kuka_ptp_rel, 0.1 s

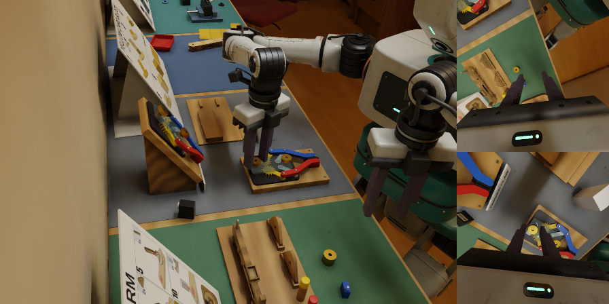R joints 79 55 -63 124 -86 108 -25, 365 -229 57, 1 0 -100, -100 -6 -1, 38. L joints 109 32 -78 115 115 -103 -40, 334 97 158, 0 0 -100, -78 62 0, 50. Torso joints 206. Base. Camera 883 331 700, -47 -61 -64, -81 58 5

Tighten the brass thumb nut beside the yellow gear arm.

R: GRIP(33.6)
